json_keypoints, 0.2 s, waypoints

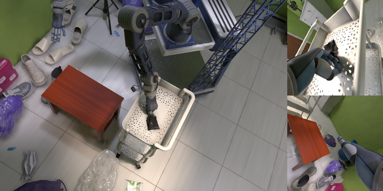R 830 -98 633, 2 10 -99, 36 93 10, 27, tips 47 87 62, 22 122 80, 4 131 84, -15 119 85. L 449 487 618, 0 0 -100, 9 -100 0, 0, tips 14 -33 91, 16 -43 92, 6 -37 55, -8 -35 49. Camera 794 878 1842, -25 -35 -90, -95 28 16
{"right": {"points": [827.3, -110.6, 752.5, 821.8, -120.0, 630.7, 838.3, -76.6, 635.6], "thumb": [46.7, 87.1, 62.0], "index": [22.3, 122.0, 79.8], "middle": [3.7, 130.6, 83.9], "ring": [-14.8, 119.2, 85.1]}, "left": {"points": [448.6, 487.7, 737.6, 449.8, 477.5, 617.6, 448.0, 497.4, 617.5], "thumb": [14.4, -33.0, 91.0], "index": [15.9, -43.5, 91.8], "middle": [5.5, -36.8, 54.5], "ring": [-8.4, -34.8, 49.1]}}

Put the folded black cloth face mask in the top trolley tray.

{"right": {"points": [826.9, -110.1, 752.8, 821.6, -119.0, 631.1, 837.9, -76.5, 635.9], "index": [22.4, 122.0, 79.3], "middle": [3.7, 130.3, 84.6], "ring": [-14.3, 121.3, 82.0]}, "left": {"points": [448.0, 485.8, 747.6, 449.1, 475.6, 627.6, 447.4, 495.5, 627.6], "thumb": [15.2, -38.0, 88.4], "index": [16.8, -38.7, 89.2], "middle": [5.5, -37.5, 53.9], "ring": [-8.3, -34.8, 49.0]}}
